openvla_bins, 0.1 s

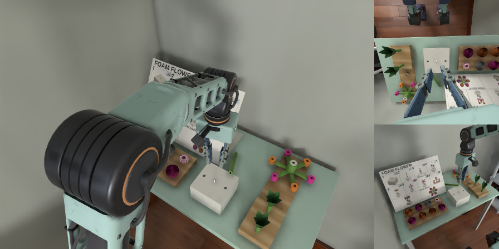R 85 102 767, 6 68 73, -92 -24 30, 26. Base. Camera 842, -6 -68 -73

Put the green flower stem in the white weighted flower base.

128 128 128 125 101 100 48 128 128 128
